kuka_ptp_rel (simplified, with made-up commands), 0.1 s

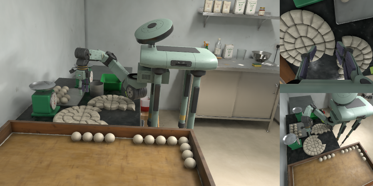R joints 53 112 -60 118 -57 104 85, 569 81 146, 1 -1 -100, -18 -98 1, 60. Torso joints 619. Base. Camera 216 1521 717, -1 -93 -36, -100 -1 6

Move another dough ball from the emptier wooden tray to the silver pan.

PTP_REL {A1 -2.93, A2 -0.25, A3 1.41, A4 1.86, A5 0.81, A6 -0.25, A7 -0.79}
